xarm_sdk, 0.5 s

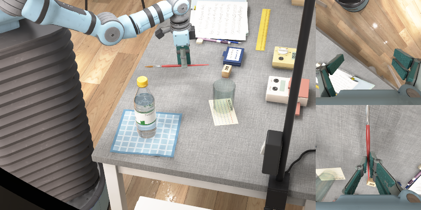R 529 -280 75, 6 -4 -100, 50 87 0, 6. L 552 213 175, 0 0 -100, 0 100 0, 120. Camera -181 -1460 1081, 34 67 -66, 87 -49 -5
right.set_servo_cartesian([529.4, -280.5, 75.0, -179.9, 4.0, 150.2])
right.set_gripper_position(45)
left.set_servo_cartesian([551.7, 212.6, 175.0, 180.0, -0.1, -180.0])
left.set_gripper_position(850)

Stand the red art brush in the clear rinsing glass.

right.set_servo_cartesian([536.9, -296.6, 98.1, -179.7, 13.8, 148.0])
right.set_gripper_position(0)
left.set_servo_cartesian([552.1, 212.2, 175.0, 180.0, 0.0, -180.0])
